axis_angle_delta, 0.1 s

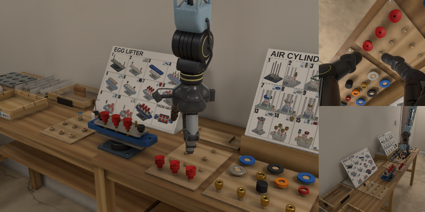R 543 -296 918, 4 4 -100, 81 58 5, 38, tips 0 -32 175, 30 124 157, 0 30 178, -30 124 157. Base. Camera -280 -721 1381, 79 50 -36, 53 -85 -1

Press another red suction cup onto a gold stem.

position: 0.0 -0.7 -2.9; rotation: -0.85 -0.45 -0.27 0.2; gripper: 3.8; thumb: 0.0 0.0 0.0; index: 0.0 0.0 0.0; middle: 0.0 -0.1 0.0; ring: 0.0 0.0 0.0
